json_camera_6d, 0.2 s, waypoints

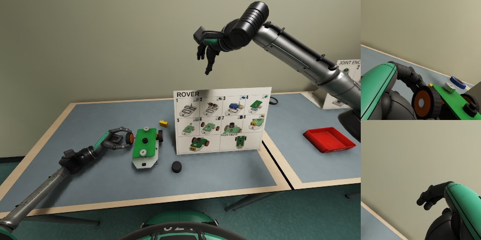R 95 -224 479, -8 39 92, -23 -90 36, 66, tips 15 6 124, 24 87 126, 6 87 125, -10 40 66, -21 39 59. L -248 89 568, 95 6 29, 8 88 -46, 49, tips 15 -15 124, 23 -79 125, 7 -80 125, -10 -43 56, -22 -42 51. Base. Head -2 42. Camera 1344, 0 -68 -73
{"right": {"position": [0.095, -0.224, 0.479], "rotation": [-0.969, 0.187, -0.163, -0.234, -0.903, 0.359], "gripper": 0.066, "thumb": [0.015, 0.006, 0.124], "index": [0.024, 0.087, 0.126], "middle": [0.006, 0.087, 0.125], "ring": [-0.010, 0.040, 0.066], "little": [-0.021, 0.039, 0.059]}, "left": {"position": [-0.248, 0.089, 0.568], "rotation": [0.287, -0.464, -0.838, 0.083, 0.884, -0.461], "gripper": 0.049, "thumb": [0.015, -0.015, 0.124], "index": [0.023, -0.079, 0.125], "middle": [0.007, -0.080, 0.125], "ring": [-0.010, -0.043, 0.056], "little": [-0.022, -0.042, 0.051]}, "base": [0.000, 0.000, 0.000], "head": [-0.030, 0.742]}

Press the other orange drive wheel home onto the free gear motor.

{"right": {"position": [0.095, -0.224, 0.479], "rotation": [-0.969, 0.187, -0.163, -0.234, -0.903, 0.359], "gripper": 0.066, "thumb": [0.015, 0.006, 0.124], "index": [0.024, 0.087, 0.126], "middle": [0.006, 0.087, 0.126], "ring": [-0.010, 0.040, 0.066], "little": [-0.021, 0.039, 0.059]}, "left": {"position": [-0.243, 0.087, 0.569], "rotation": [0.297, -0.464, -0.835, 0.089, 0.884, -0.460], "gripper": 0.034, "thumb": [0.018, -0.049, 0.115], "index": [0.021, -0.063, 0.122], "middle": [0.007, -0.063, 0.121], "ring": [-0.011, -0.043, 0.056], "little": [-0.021, -0.042, 0.051]}, "base": [0.000, 0.000, 0.000], "head": [-0.030, 0.742]}
